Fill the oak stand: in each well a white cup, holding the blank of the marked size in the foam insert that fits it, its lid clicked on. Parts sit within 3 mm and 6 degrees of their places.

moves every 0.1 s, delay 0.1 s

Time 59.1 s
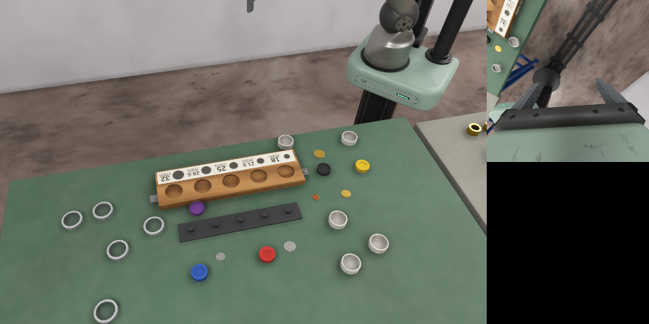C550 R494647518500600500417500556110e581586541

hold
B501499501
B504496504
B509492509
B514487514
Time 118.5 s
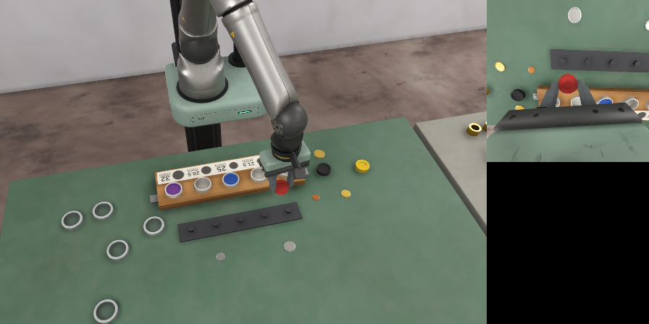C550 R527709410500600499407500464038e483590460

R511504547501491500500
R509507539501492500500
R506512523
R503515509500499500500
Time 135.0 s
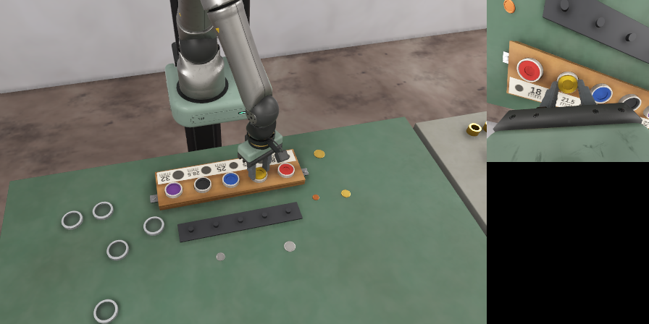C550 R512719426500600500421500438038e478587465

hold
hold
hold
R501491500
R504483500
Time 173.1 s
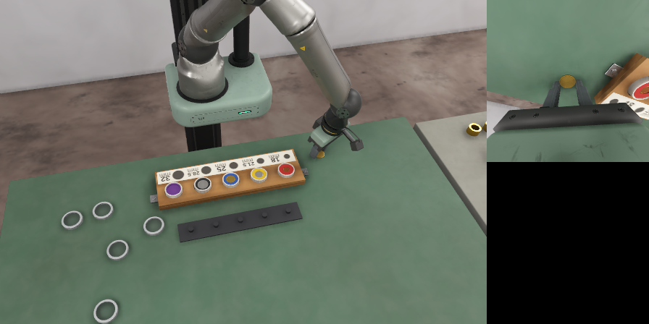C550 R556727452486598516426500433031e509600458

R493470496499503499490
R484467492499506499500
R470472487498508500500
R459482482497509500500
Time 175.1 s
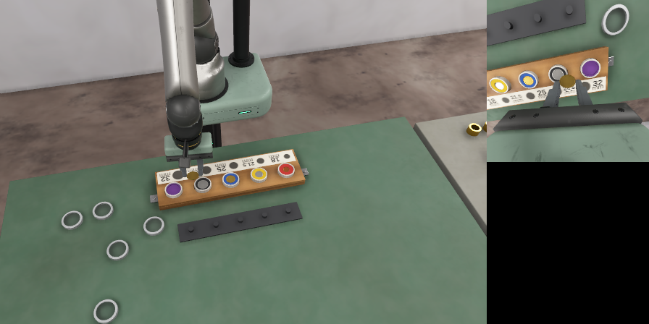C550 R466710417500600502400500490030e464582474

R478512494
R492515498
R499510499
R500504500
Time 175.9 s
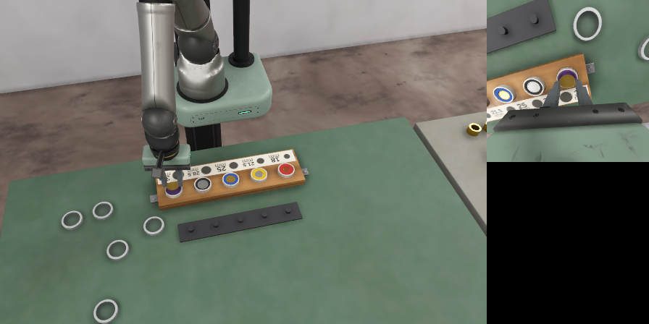C550 R455717414500600500400500496030e460585468

R500507499
R500505500
R500503502
R500501502
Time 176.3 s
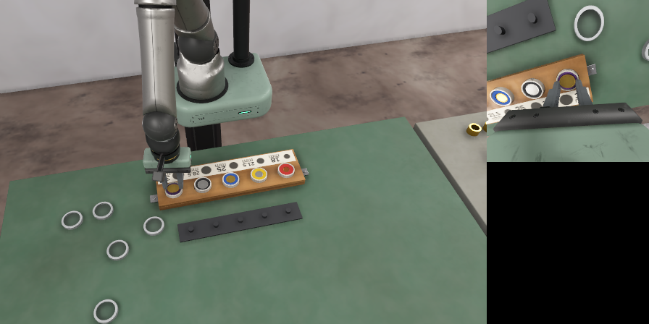C550 R456719414500600500400500496030e460586466

hold
R500500501500501500510
R500500501500501500507
hold
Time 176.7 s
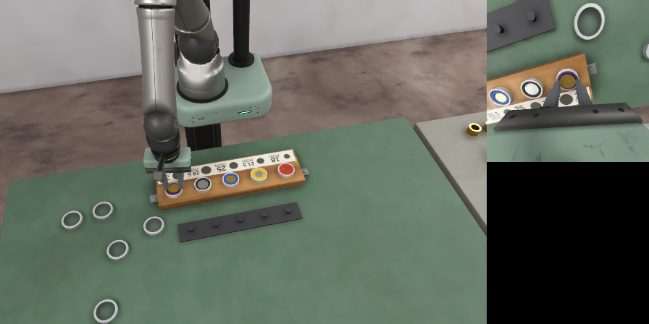C550 R456719415500600500400500497036e460586466

hold
R500500499
R500498496
R501497493
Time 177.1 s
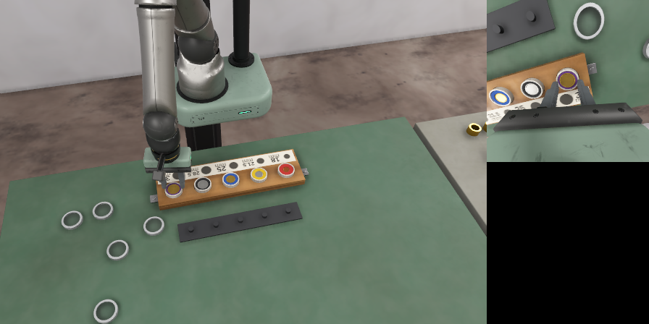C550 R456719415500600500400500497037e460586466

R501498495
hold
hold
R500500500500500500463
hold
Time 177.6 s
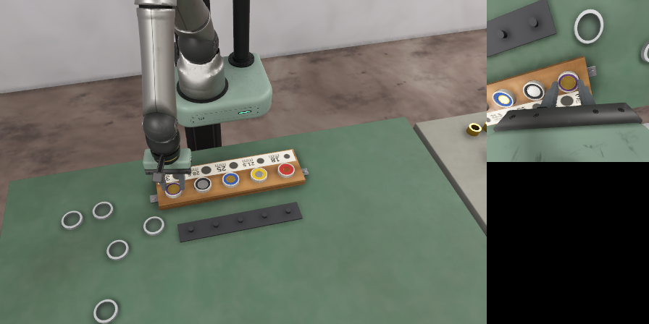C550 R456719413500600500400500497037e460586466

hold
hold
R500501500
R499503500
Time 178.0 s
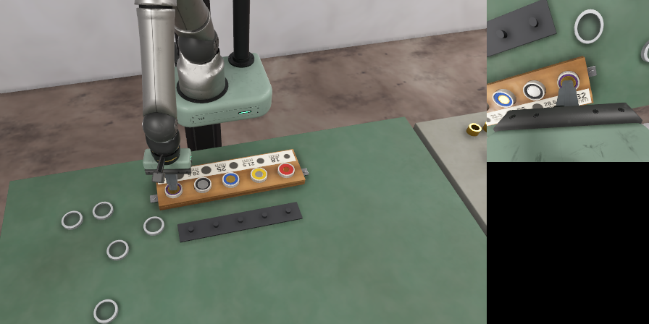C550 R456719413500600500400500497000e460586466

R499504500
R500504500
hold
R500501500
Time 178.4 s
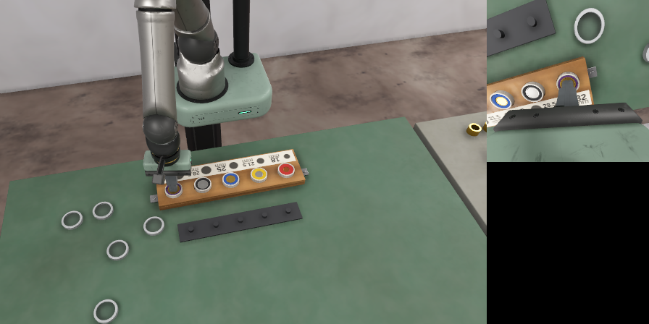C550 R456720413500600500400500497000e459587464

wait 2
R500491500
R497483499
R485482496500502500500
R471487491500505500540e487499505
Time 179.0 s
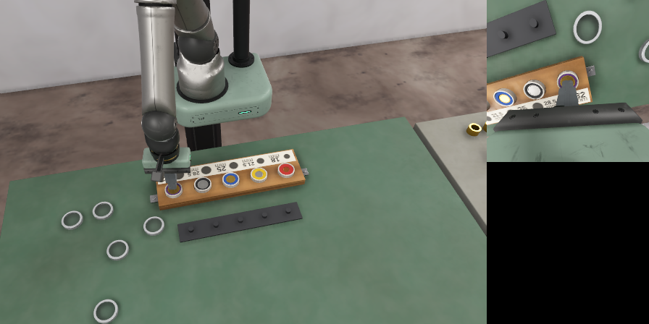C550 R455716413500600500400500497000e460586467

R460492488500507500540
R455496488500507500540
R454499487500507500528
R454501487500508500500
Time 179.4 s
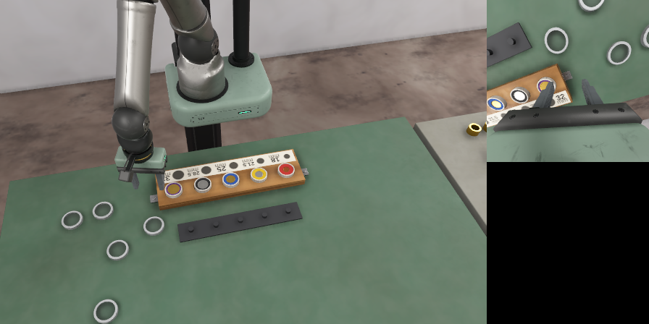C550 R439712408500600500400500506059e453587467

R454503487500508500500
R456505486499508500500
R462510489500507500500
R470515492500505501500
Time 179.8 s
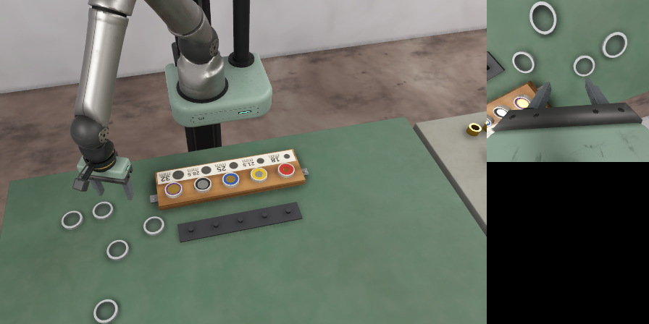C550 R419713402501600500402501519068e444592462

R482517494499503501500
R493516497
R499509500
R500503500500500500500
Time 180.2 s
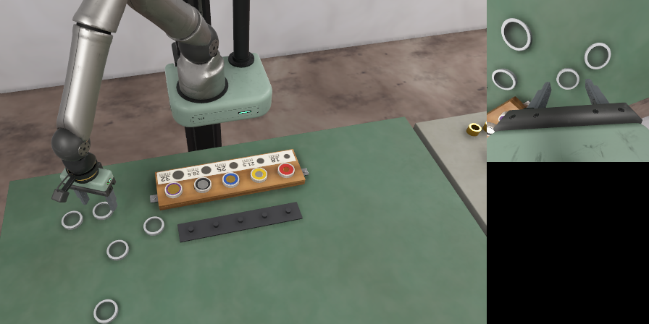C550 R410720400500600500403500524068e439597456

hold
hold
R501507501
R501514501500500500496
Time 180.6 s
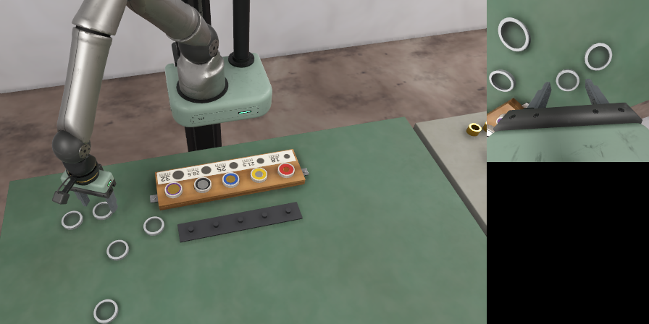C550 R410721399500600500403500524068e438598456

R500514500
R500510500
hold
hold
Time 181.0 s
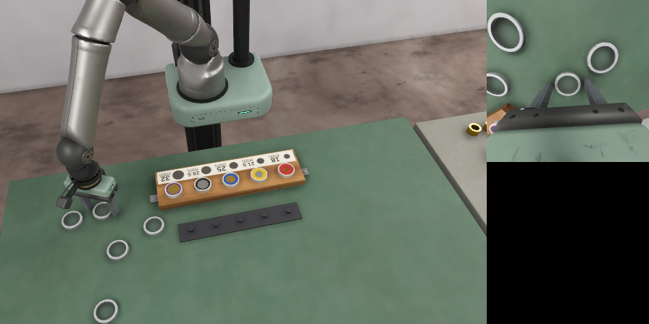C550 R410727400500600500403500524064e437600453

R500500500500500500460
R500500500500500500460
R500500500500500500490
R500500500500500500490
R500498500500500500490
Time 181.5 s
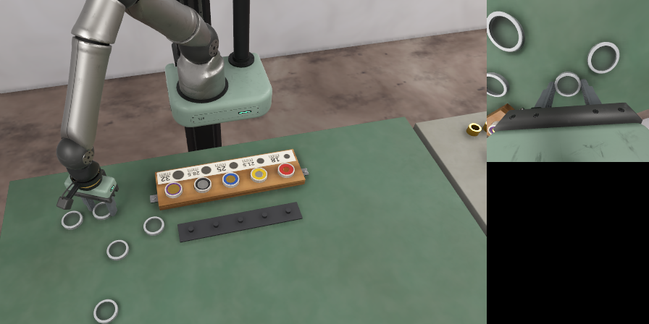C550 R410727400500600500403500524051e437600453

R500490500
R501480500
R508471502502500500500
R517467504505500499500
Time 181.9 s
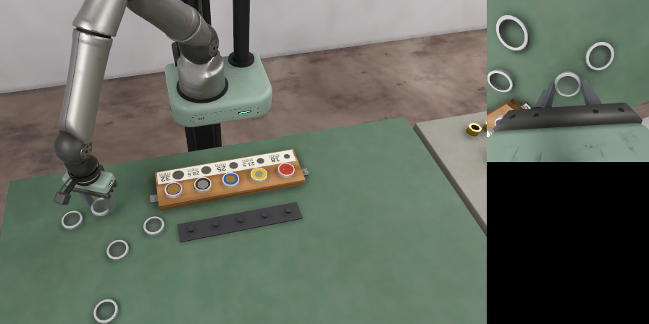C550 R411721400500600500403500524051e438598455

R530473508507500498500
R541482511508500498500
R548491513508500498500
R550496514508500498500
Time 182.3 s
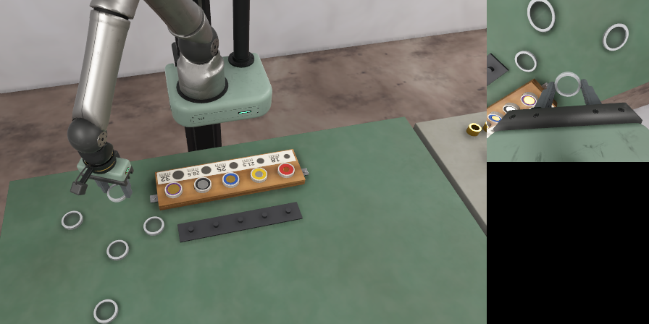C550 R426710404502599510403500524051e447592460

R550500514508500498500
R549502513507500498500
R544504512506500498500
R536507510506500498500
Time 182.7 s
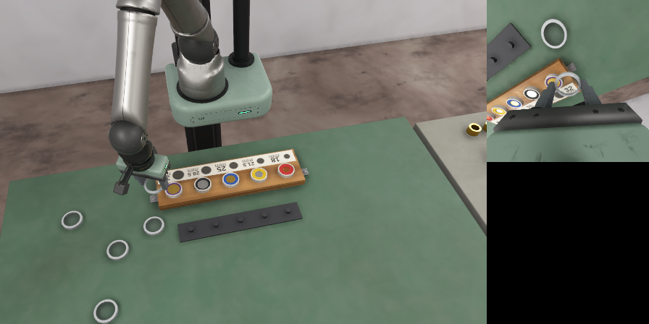C550 R447710410505598521403500524051e456589461

R521512506
R508515502
R502510501
hold
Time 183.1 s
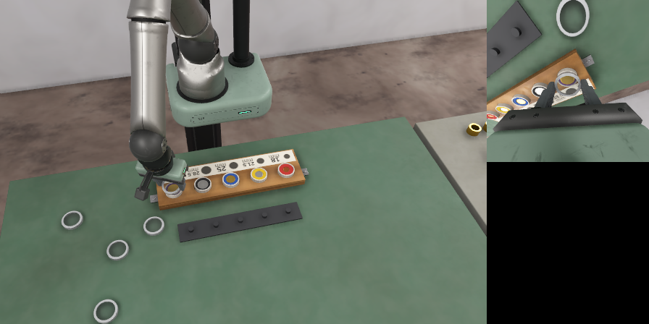C550 R455716412506596525403500524051e458591458

hold
R499500500
R499501500
R499505500
R499509500
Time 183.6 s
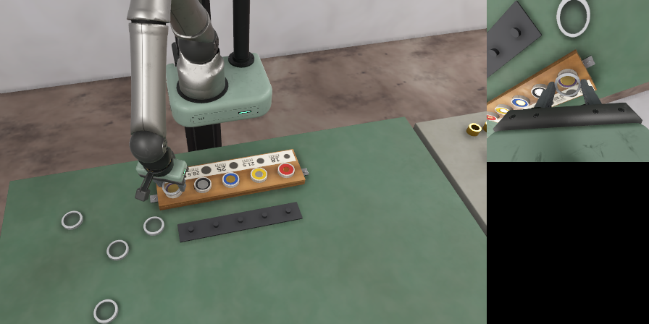C550 R455716412506597525403500524051e458591457

R500507502
R501503503498500500500
R501501503492500502500
R501503502487500503500
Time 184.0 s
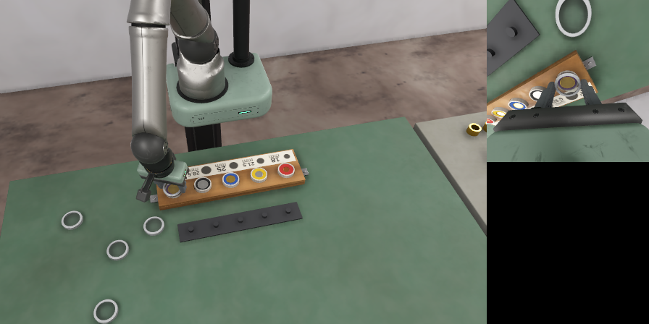C550 R455719413506597522403500524051e458592456

R501503501484500504500
R500504501485500504500
R500505500491500502500
R499506499
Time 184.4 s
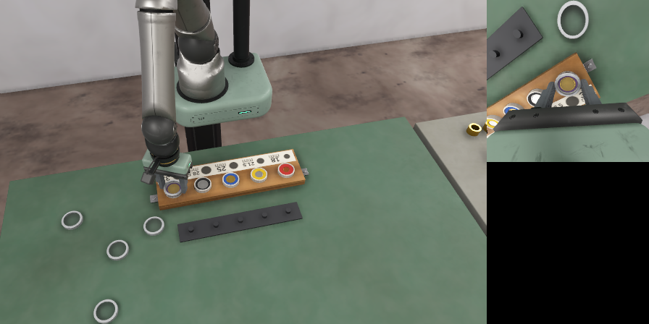C550 R456720413500600500403500524051e461587464

R499509499
R499512499
R500512499
hold
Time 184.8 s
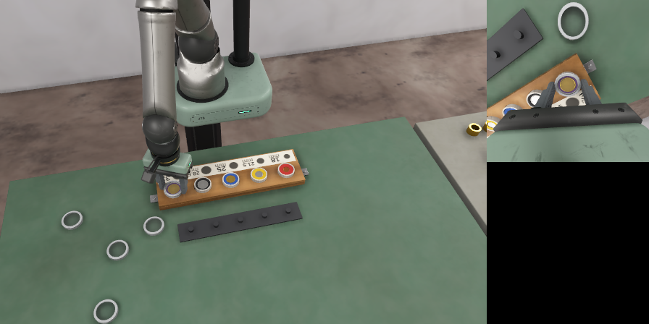C550 R456721413500600499403501524051e461587464

hold
R500506500
R500501500
R500500500
R500500500500500500510
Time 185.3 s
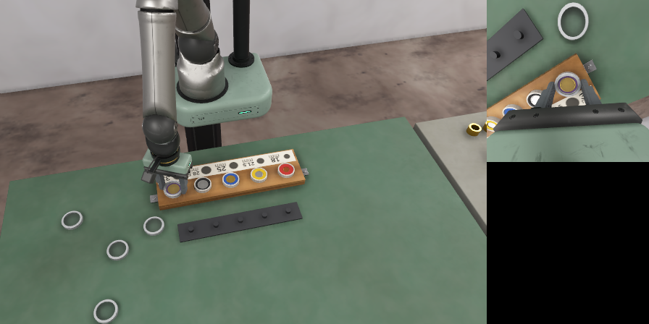C550 R456720413500600499403500524051e461587464

R500500500500500500509
R499499500
R499490499
R496481498
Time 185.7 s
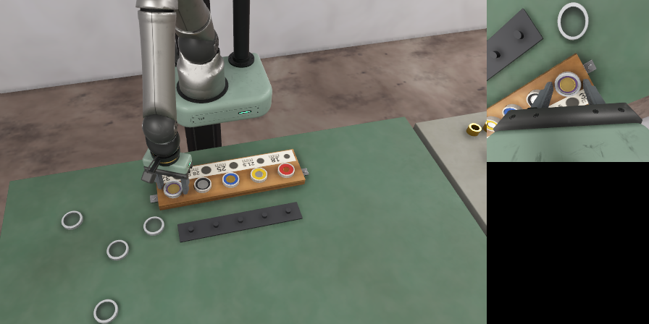C550 R455720413500600499403500524060e461587464

R482481494500501500500
R466487489501501500508
R455493485501502500500e480505495
R450497484
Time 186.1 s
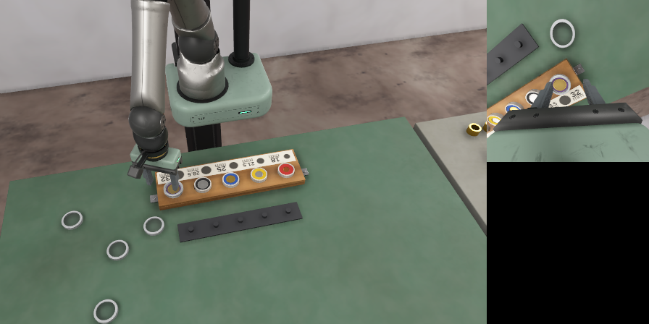C550 R447713410500600500403500524068e459585468

R448499484500502500500
R448500483500502500500
R449500483500502501500
R449501483500503501500
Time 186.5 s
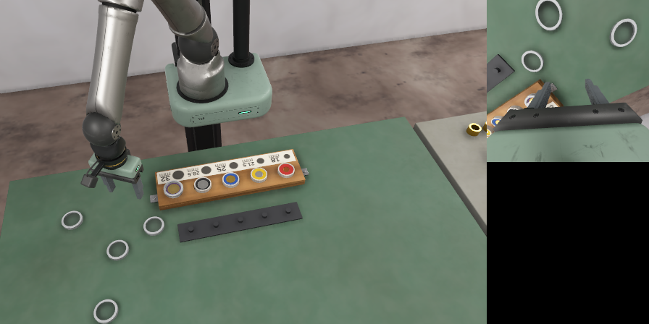C550 R425712403501600500404501527068e448590463

R449502483
R449504484499502500500
R456510486499502500500
R465515489
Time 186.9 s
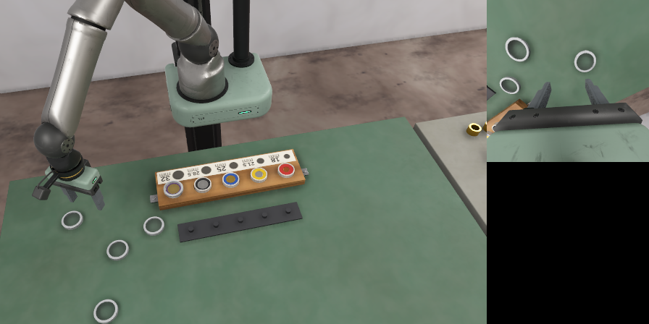C550 R402713395500600500405500531068e437598457

R479518493500501501500
R491517497
R498510499
hold
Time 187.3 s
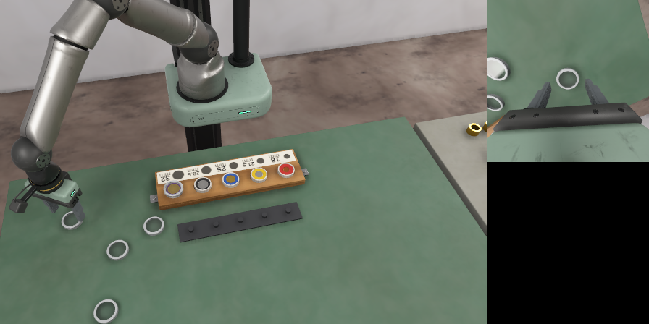C550 R392720392500600500405500532068e430605451

hold
hold
R502508500
R502515501500500500496
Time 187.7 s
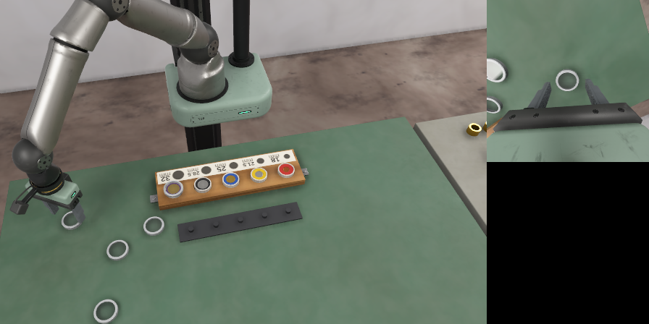C550 R391721392500600500405500532068e430605451

R501515500
R500510500
R500505500
hold
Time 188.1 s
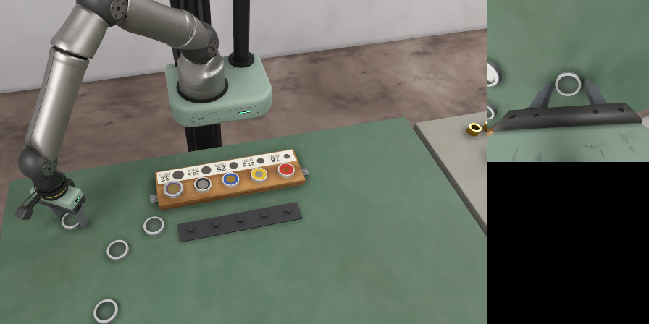C550 R392727392500600500405500532064e429608449

R500500500
R500500500500500500460
R500500500500500500460
R500500500500500500460
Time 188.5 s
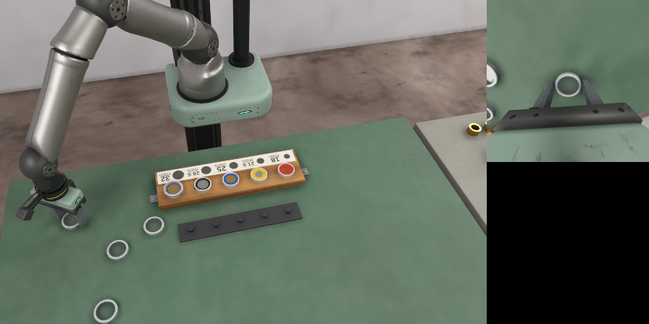C550 R392727392500600500405500532051e429608449

R500500500500500500490
R500494500500500500490
R500484500500500500490
R505475501501499500500
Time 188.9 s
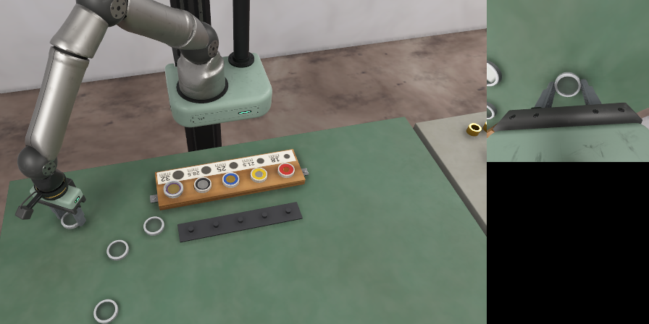C550 R392725392500600500405500532051e429608449

R513468503502498499500
R525469507503498499500
R539476512504497499500
R548486514505496499500
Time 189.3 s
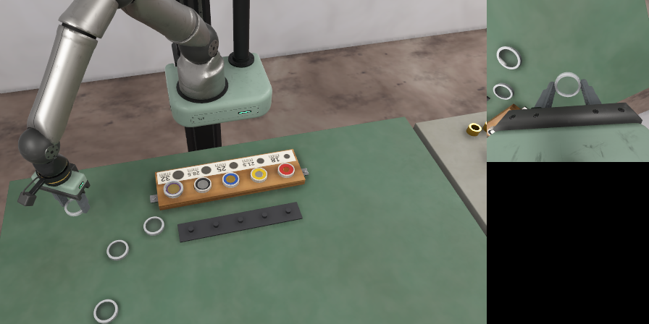C550 R400712395500600503404500530051e435600454

R551495515505496499500
R552499515505497498500e519488508
R552500515505497498500e518490507
R552500516505496499500e519491506
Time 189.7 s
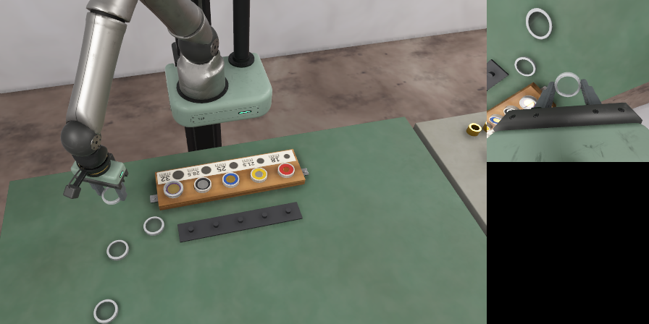C550 R423710401502599510403499524051e446593459

R552500515505496499500
R552500515505496499500
R552500515505497498500
R552500515505497498500
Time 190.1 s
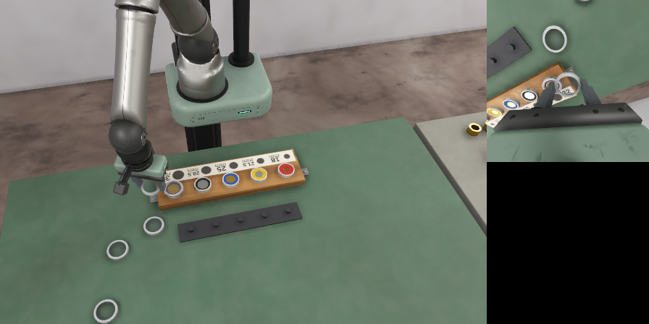C550 R446710408502598518402499518051e455589461

R552501515505496499500
R548503514504496499500
R542505512503497499500
R530509509502498499500
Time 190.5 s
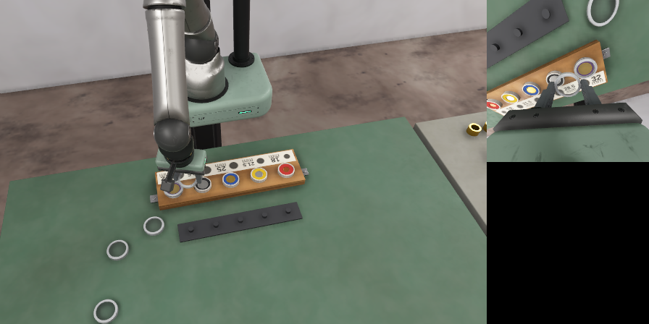C550 R468711415502597524401499513051e463588462

R516514504501499499500
R505513501
R500507500
hold
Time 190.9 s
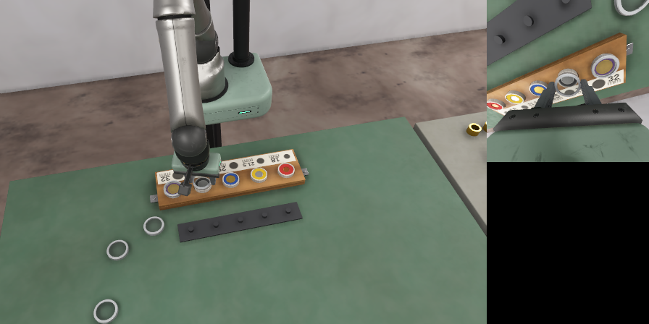C550 R475716416503597526401500511051e465589459

hold
hold
R500505500
R500509500
R500507502
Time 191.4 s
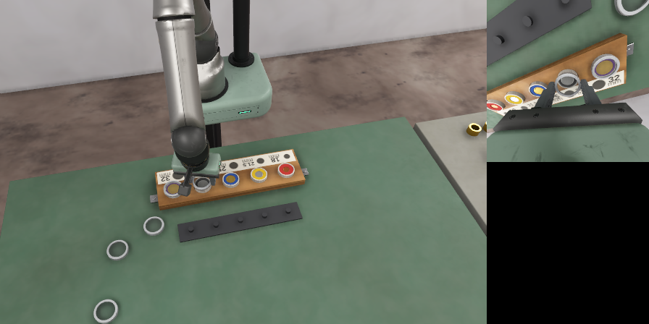C550 R475717416503597525401500511051e465590458

R500502504499500500500
R500501504493500501500
R500503502487500502500
R500504502484500502500
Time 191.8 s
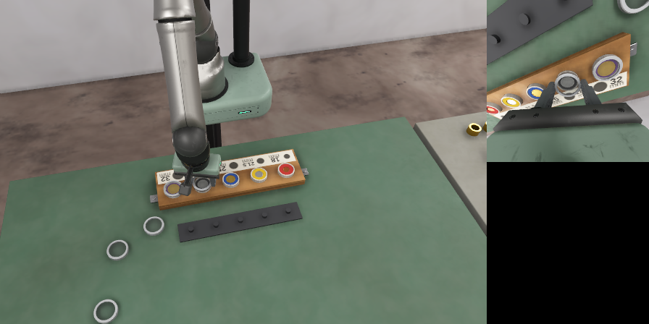C550 R475719417502598521401500511051e466589459

R500504502485500502500
R500505501491500501500
R500506499
R500508499
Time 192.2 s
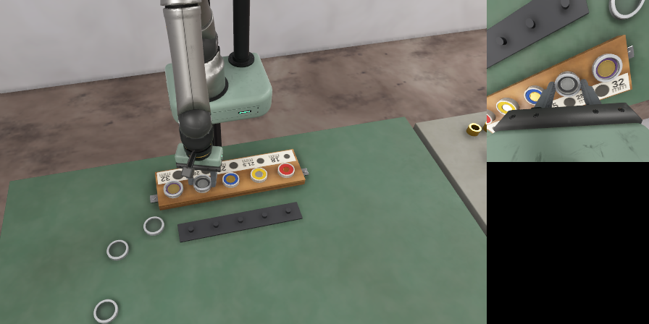C550 R475720417500600499401500511051e468585466

R500511500
R500511500
hold
hold
R500505500
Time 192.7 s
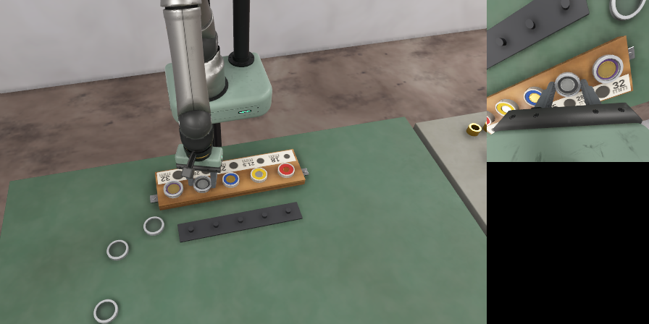C550 R475721417500600499401500511051e468586465

R500501500
R500500500
R500500500500500500510
hold
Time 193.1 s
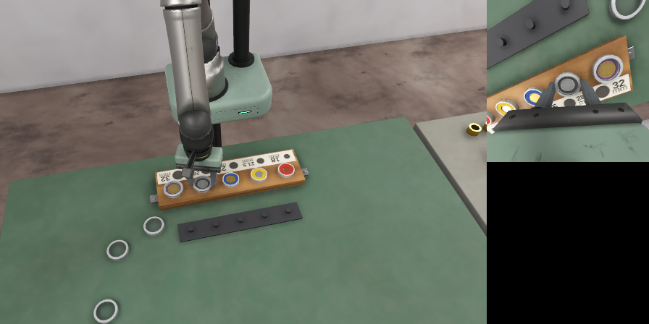C550 R474721417500600500401500511051e468586466

hold
hold
R500498500
R500490500
R497482497
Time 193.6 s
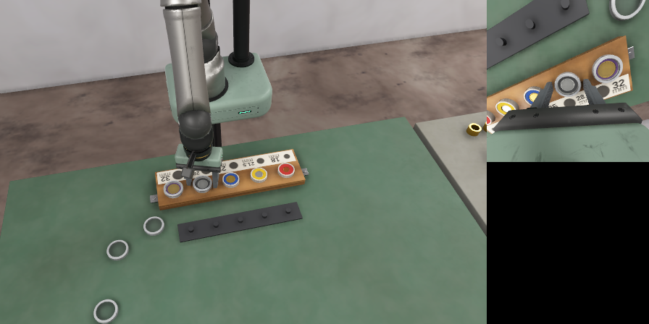C550 R474720417500600500401500511061e468585466

R487481487
R476486476501500500507
R467493468
R463497464
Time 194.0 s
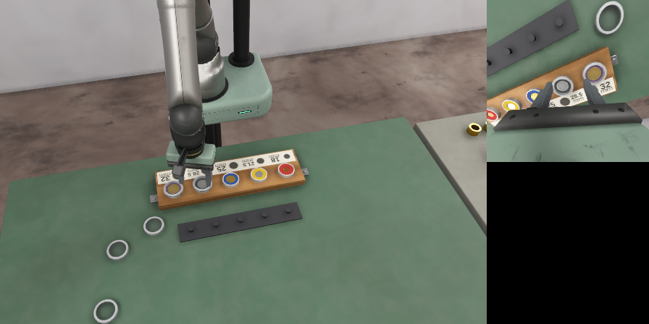C550 R469713412500600500401500511067e466584469

R462501463
R463504464
R468510469
R475515475
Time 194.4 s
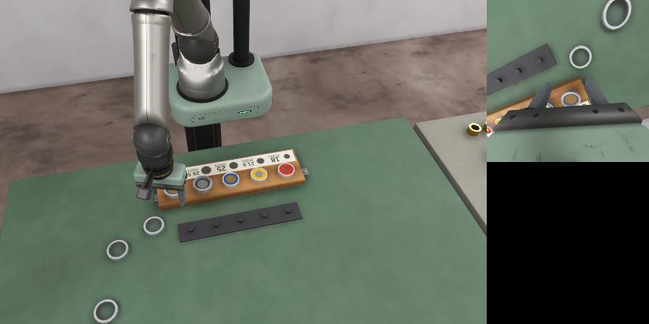C550 R452713396500600501401500511068e458590459

R485518485
R493517494
R498510498
hold
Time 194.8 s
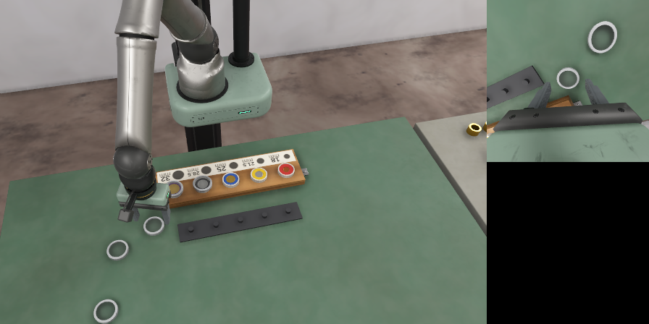C550 R445720388500600501401500511068e454597450

hold
hold
R500508501
R501515501500500500496
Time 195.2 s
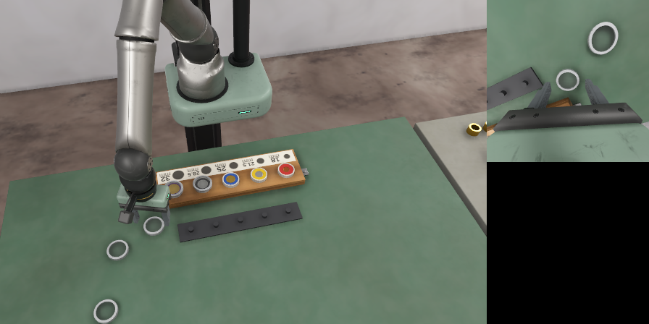C550 R445721388500600500401500511068e454597450

R501515501
R500510500
R500505501
hold
